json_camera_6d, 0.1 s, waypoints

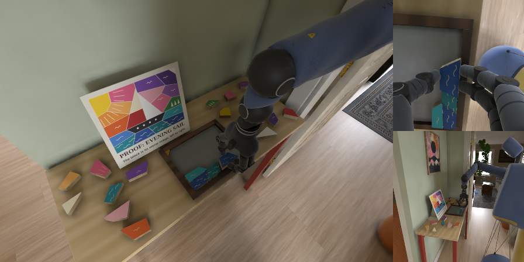R 120 99 655, -6 59 81, 61 66 -44, 31, tips 0 -43 177, 15 10 174, -15 10 174. Base. Camera 629, 7 -60 -80
{"arm": {"position": [0.120, 0.099, 0.655], "rotation": [0.792, -0.463, 0.397, 0.607, 0.663, -0.438], "gripper": 0.031, "thumb": [0.000, -0.043, 0.177], "index": [0.015, 0.010, 0.174], "middle": [-0.015, 0.010, 0.174]}, "base": [0.000, 0.000, 0.000]}

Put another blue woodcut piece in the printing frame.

{"arm": {"position": [0.121, 0.103, 0.663], "rotation": [0.792, -0.461, 0.399, 0.602, 0.696, -0.391], "gripper": 0.017, "thumb": [0.000, -0.036, 0.176], "index": [0.015, 0.005, 0.172], "middle": [-0.015, 0.005, 0.172]}, "base": [0.000, 0.000, 0.000]}
